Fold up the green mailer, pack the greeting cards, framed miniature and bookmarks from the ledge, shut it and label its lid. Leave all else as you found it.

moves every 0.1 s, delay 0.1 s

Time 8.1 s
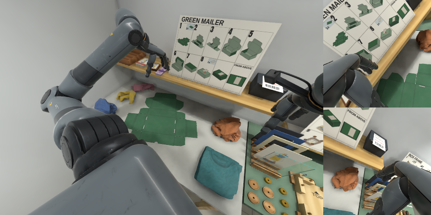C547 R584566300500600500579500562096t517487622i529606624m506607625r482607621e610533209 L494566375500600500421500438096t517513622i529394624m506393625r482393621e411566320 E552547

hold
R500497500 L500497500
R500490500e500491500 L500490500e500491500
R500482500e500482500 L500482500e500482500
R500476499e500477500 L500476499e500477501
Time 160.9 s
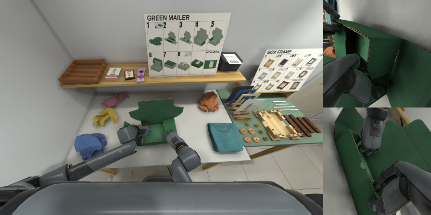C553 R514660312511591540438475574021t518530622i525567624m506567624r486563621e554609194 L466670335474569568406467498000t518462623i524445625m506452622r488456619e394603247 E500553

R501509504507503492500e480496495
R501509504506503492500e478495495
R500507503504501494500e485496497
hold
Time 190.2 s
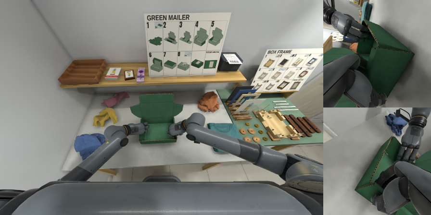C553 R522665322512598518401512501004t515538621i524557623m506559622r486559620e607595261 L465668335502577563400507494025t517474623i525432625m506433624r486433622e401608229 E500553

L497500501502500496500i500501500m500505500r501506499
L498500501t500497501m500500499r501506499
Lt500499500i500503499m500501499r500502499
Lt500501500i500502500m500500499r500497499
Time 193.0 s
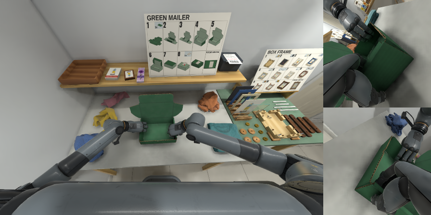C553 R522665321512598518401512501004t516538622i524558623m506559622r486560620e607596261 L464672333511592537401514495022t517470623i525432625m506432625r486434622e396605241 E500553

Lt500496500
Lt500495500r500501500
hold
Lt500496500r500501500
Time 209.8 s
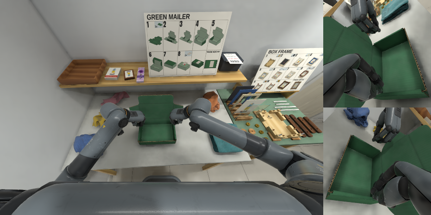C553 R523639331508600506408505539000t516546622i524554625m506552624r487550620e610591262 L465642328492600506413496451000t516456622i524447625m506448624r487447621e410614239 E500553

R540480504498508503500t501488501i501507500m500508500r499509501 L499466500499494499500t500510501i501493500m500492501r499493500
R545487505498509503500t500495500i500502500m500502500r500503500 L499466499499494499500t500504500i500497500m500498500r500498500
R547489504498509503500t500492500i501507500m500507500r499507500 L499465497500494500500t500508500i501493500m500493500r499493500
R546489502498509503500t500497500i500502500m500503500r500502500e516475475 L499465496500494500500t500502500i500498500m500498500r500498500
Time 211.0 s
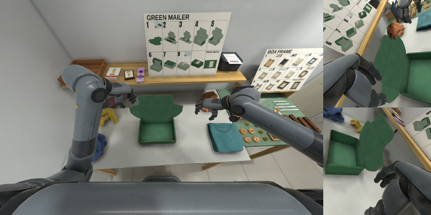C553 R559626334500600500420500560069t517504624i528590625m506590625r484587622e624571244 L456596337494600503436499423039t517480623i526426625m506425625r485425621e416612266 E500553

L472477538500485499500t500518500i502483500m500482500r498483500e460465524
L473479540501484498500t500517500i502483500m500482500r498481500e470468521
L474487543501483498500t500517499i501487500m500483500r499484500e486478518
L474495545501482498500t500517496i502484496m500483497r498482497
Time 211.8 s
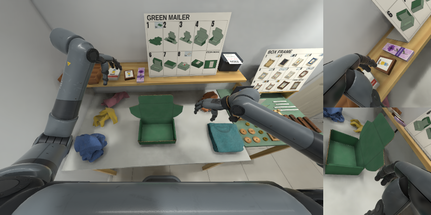C553 R559627334500600500420500560075t517501624i528592625m506592625r483592621e624571244 L433586374499600502482501402096t516522617i530386619m506385620r481385616e405593284 E500553

L482513550501487499500
L488516547501492500500t501500499
L495512530501496501500
hold
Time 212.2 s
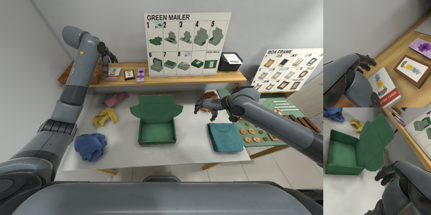C553 R559627334500600500420500560075t517501624i528592625m506592625r483592621e624571244 L426591393500600501499501400096t517522617i530385618m506384619r481384616e410587293 E500553

L501502500
L500501498
L500501499501500500500
hold
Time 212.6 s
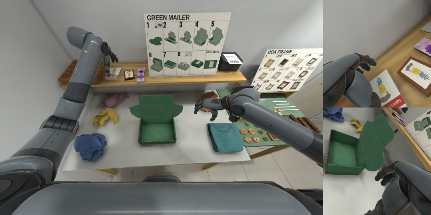C553 R559626334500600500420500560075t517501624i528592625m506592625r483592621e624571245 L426591395500600502499502400096t517521617i530385618m506384619r481384616e410588293 E500553

L500508502
L500520502500499500500
L500527501500498500500
L501525501
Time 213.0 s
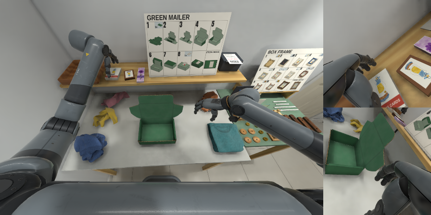C553 R559627334500600500420500560075t517501624i528592625m506592625r483592621e624571244 L426597395500600502500502400096t517521617i530385618m506384619r481384616e410590291 E500553

L501517501
hold
L500502500
hold
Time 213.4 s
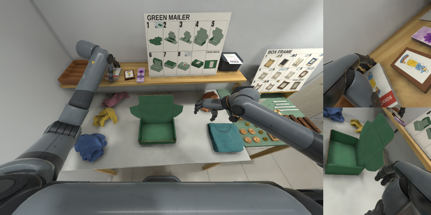C553 R559627334500600500420500560075t517501624i528592625m506592625r483592621e624571244 L426603396500600503501503400096t517521617i530385618m506384619r481384616e411592289 E500553

Lt500495503i499506503m500505503r501507504
Lt500490506i499511506m500511506r501512505
Lt500489506i499511506m500511505r501513504
Lt500495502i500501500m500512502r501511502
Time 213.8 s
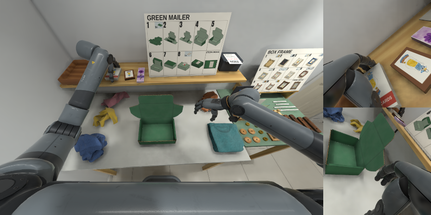C553 R559627334500600500420500560075t517501624i528592625m506592625r483592621e624571244 L426602396500600503501503400096t517516621i529392622m506391624r482394620e411592290 E500553

Lt500492503i500503501m500501500r500503501
Lt500476505i499512503m500501500r500503501
Lt500460506i499520505m500504501r500503501
Lt501456504i499522504m500509501r500506502
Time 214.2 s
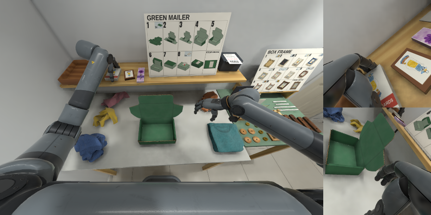C553 R559627334500600500420500560075t517501624i528592625m506592625r483592621e624571245 L426602396500600503501503400096t517514621i529392623m506394624r482394620e411592290 E500553

L499499500i499523505r500507502
L499492500t502459504i499523505
L499480501t503461504i499521505
L500466501t503464504i499519504m500508501r500506502
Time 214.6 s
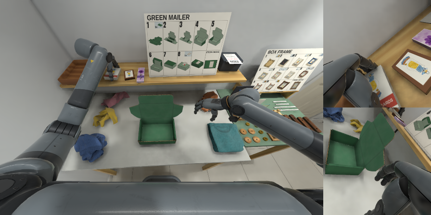C553 R559627334500600500420500560075t517501624i528592625m506592625r483592621e624571244 L426598395500600503501503400096t516513622i529397624m506395624r482394621e410590291 E500553

L500468501t502467504i500512502m500508501r500507502
L500483500t499470501i500507500m500512501r500506502
Lt498511499i500500497m500515500r501514499
Lt499517498i501493497m500507500r501509499
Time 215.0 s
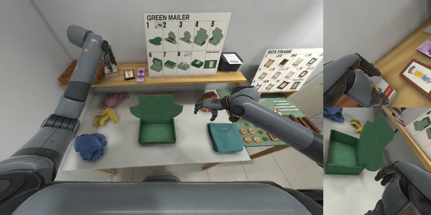C553 R559627334500600500420500560075t517501624i528592625m506592625r483592621e624571244 L426590396500600503501503400050t518479626i527418629m506408625r483401622e410587294 E500553

Lt499522497i501486496m500496499r500504499
Lt500517498i501485498m500488499r499493499
L501499500
L501498500
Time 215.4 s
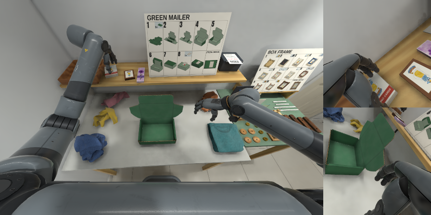C553 R559627334500600500420500560075t517501624i528592625m506592625r483592621e624571244 L426590396500600503501503400087t517505623i528402625m506402624r483402621e411586294 E500553

Lm500499500
hold
hold
L497501503500494500500t500504499i500495499m500495500r500494500
L493502508500488500500t500502500i500498500m500497500r500497500
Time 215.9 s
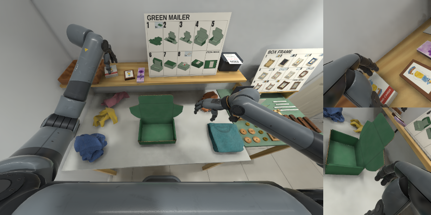C553 R559627334500600500420500560075t517501624i528592625m506592625r483592621e624571244 L426589396500600503502503400090t517506623i528400625m506401624r483401621e411586294 E500553

L491503510500485500500t500506499i501494499m500493500r499493500
L491503510500484500500t500501500i500500501m500499500r500500501
L491502510500485500500t500505498i500496498m500495499r500495500
L491504509500486500500t500510495i501492495m500491496r499491496
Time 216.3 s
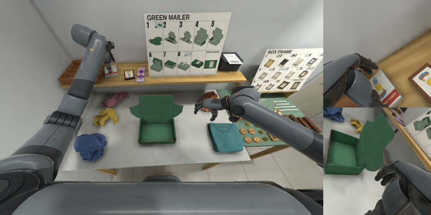C553 R559627334500600500420500560075t517501624i528592625m506592625r483592621e624571244 L422590400500600502524502403096t517511622i529395624m506395624r482395621e414584297 E500553

L494514505501491501500t500511494i501487493m500489495r499490495
L497524501i501488494r499493496
L499527500500500500500i501491494
L500526499
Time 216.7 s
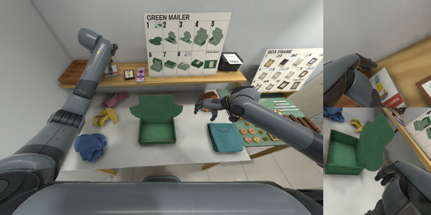C553 R559627334500600500420500560075t517501624i528592625m506592625r483592621e624571245 L420596403498600504534505406096t517522617i530388621m506384619r481382615e414587296 E500553

L499525501t500503499i499511505m500506504r501509505
Lt500497501m500512505r502516509
L497519504t500491505m500512505
L498519504i500504501m500511502r502518508
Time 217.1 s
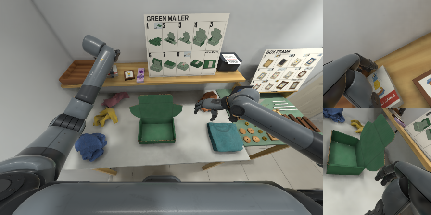C553 R559626335500600501420499560075t517501624i528592625m506592625r483592621e623571246 L420597403495600508535510407096t517522618i529398625m506392623r480378614e414589296 E500553

L498520503i500502500m500503501r502520507
Lt500494502i500500499m500504500r502521507
Lt500495502m500502500r502519507
Lr502518507
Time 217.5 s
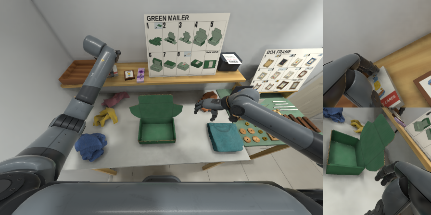C553 R559626335500600501420500560075t517501624i528592625m506592625r483592621e624571246 L420597403494599509535511407094t517512622i528405627m506399625r481379614e414589296 E500553

hold
Lt500496501
Lt500495501i501495499m500501500r502521507
Lt500490502i500498499m500503500
L498516503t500486503i500503500m500505500
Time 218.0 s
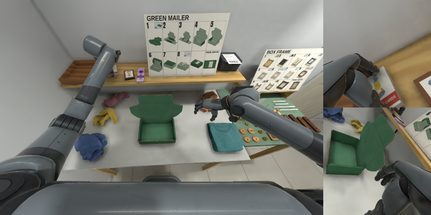C553 R559626335500600501420500560075t517501624i528592625m506592625r483592621e623571246 L420597403494599509535511407087t517506624i528403626m506401625r481379614e414589296 E500553

L499509503t500487502r502521507
L499496502t500506498i501492497m500497500r502519506
L499480501r502521507
L499475499r502520505
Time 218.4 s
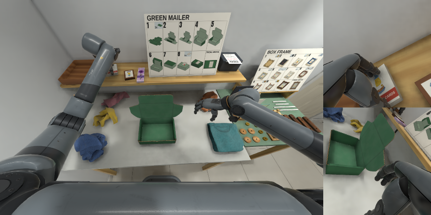C553 R559626334500600500420500560075t517501624i528592625m506592625r483592621e624571244 L420595403496600505534506406078t517499625i528407627m506403625r482392618e415585297 E500553

L499481498t500504499r501507502
Lr500500501
Lr500497500
R499500501
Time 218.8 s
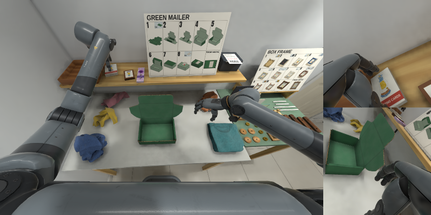C553 R559626334500600500420500560075t517501624i528592625m506592625r483592621e624571245 L419589402499600503534503406088t517506623i528403626m506401625r483402622e415583299 E500553

hold
hold
L500500500
L500500500
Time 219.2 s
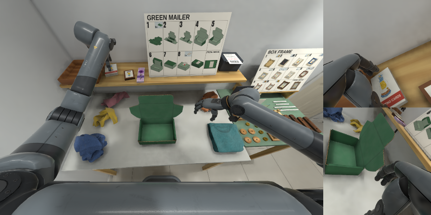C553 R559626334500600500420500560075t517501624i528592625m506592625r483592621e624571244 L420589402499600502534502406088t517506623i528403626m506400625r483401621e415583299 E500553

hold
hold
L500503503500501500500t500506499i501493498m500494500r499494500
L500504506500502500500t500503500i500495499m500497500r500497500
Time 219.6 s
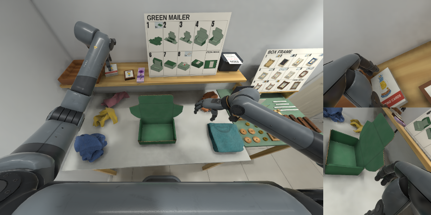C553 R559626334500600500420500560075t517501624i528592625m506592625r483592621e624571244 L420590403499600502534503406091t517507623i528401626m506399625r483399621e415583299 E500553

L499504507500502500500t500507498i501491497m500493499r499493499
L499506507500502500500t500510495i501488494m500490496r499490496
L499516504t500512494i501488494m500488495r499488495
R501500499 L500525502500501500500i501492495
